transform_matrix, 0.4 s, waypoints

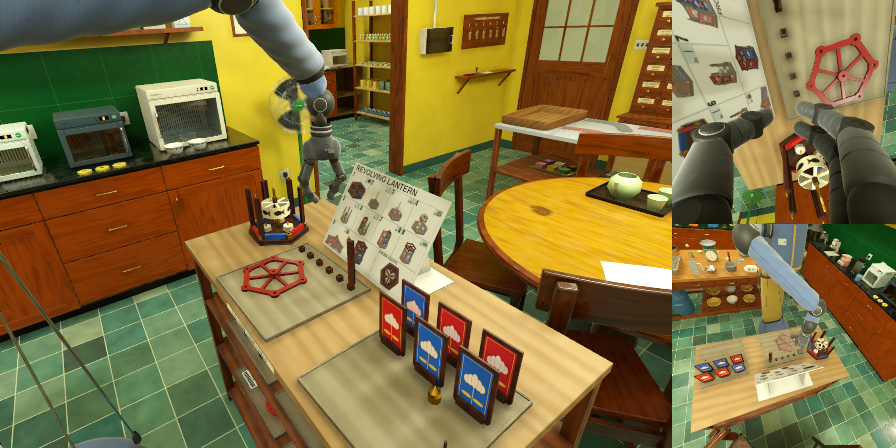R 915 -181 228, -5 1 -100, -94 34 5, 28, tips 0 -26 177, 15 25 178, -15 25 178. Base. Camera 307 -1088 679, 52 72 -45, 80 -60 -5
matrix: -0.336 -0.941 -0.052 0.915 -0.942 0.336 0.005 -0.181 0.012 0.051 -0.999 0.228; gripper: 0.028; thumb: 0.000 -0.026 0.177; index: 0.015 0.025 0.178; middle: -0.015 0.025 0.178
base: 0.000 0.000 0.000

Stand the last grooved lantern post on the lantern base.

matrix: -0.068 -0.996 -0.058 0.875 -0.998 0.069 -0.006 -0.344 0.010 0.058 -0.998 0.210
